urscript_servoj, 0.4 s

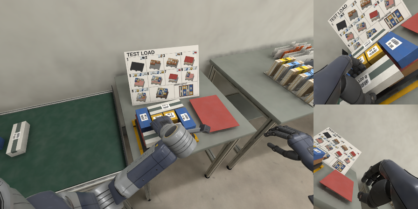R joints 82 11 -25 103 84 -85 -66, 431 -361 172, 64 30 -71, 64 30 71, 23, tips 15 28 125, 21 65 126, 4 65 125, -12 66 121, -28 67 110. L joints -22 24 -28 103 -33 -106 59, 449 16 112, 13 5 -99, -91 -39 -14, 49, tips 15 -15 125, 21 -79 126, 4 -79 125, -12 -79 122, -27 -78 109. Torso joints 582. Base. Camera 112 9 643, 68 9 -73, 12 -99 0
servoj([1.4298, 0.1920, -0.4344, 1.7959, 1.4674, -1.4793, -1.1517]) # right
rq_move(195) # right
set_thumb([0.015, 0.028, 0.125]) # right
set_index([0.021, 0.065, 0.126]) # right
set_middle([0.004, 0.065, 0.125]) # right
set_ring([-0.012, 0.066, 0.121]) # right
set_little([-0.028, 0.067, 0.110]) # right
servoj([-0.3919, 0.4174, -0.4966, 1.7933, -0.5736, -1.8491, 1.0277]) # left
rq_move(124) # left
set_thumb([0.015, -0.015, 0.125]) # left
set_index([0.021, -0.079, 0.126]) # left
set_middle([0.004, -0.079, 0.125]) # left
set_ring([-0.012, -0.079, 0.122]) # left
set_little([-0.027, -0.078, 0.109]) # left
set_torso([0.582])
set_base([0.000, 0.000, 0.0000])

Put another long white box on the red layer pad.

servoj([-0.3896, 0.4006, -0.4987, 1.7846, -0.5779, -1.8274, 1.0407]) # left
rq_move(164) # left
set_thumb([0.015, -0.020, 0.124]) # left
set_index([0.021, -0.077, 0.125]) # left
set_middle([0.004, -0.077, 0.124]) # left
set_ring([-0.012, -0.078, 0.122]) # left
set_little([-0.027, -0.077, 0.109]) # left
set_base([0.000, 0.000, 0.0001])
